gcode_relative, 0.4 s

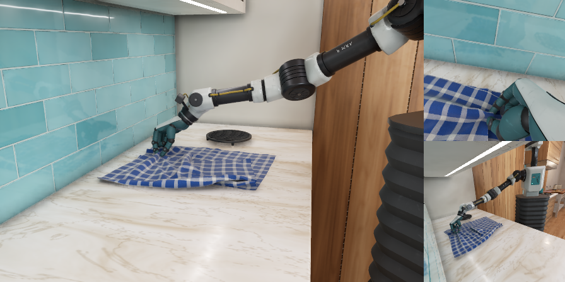R 425 -734 15, 38 25 -89, 53 -85 -1, 0, tips 14 40 122, 17 56 123, 7 44 65, -10 41 57, -21 40 52. Camera 825 321 376, -47 -84 -27, -87 49 0

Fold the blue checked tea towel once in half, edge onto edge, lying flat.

G91 G1 X0.0 Y-0.8 Z3.6
M100 (thumb) 0.3 3.1 -0.4
M100 (index) 0.7 -3.3 -1.1
M100 (middle) 0.0 1.0 -0.4
M100 (ring) -0.5 2.0 -2.1
M100 (little) -0.8 2.3 -2.2
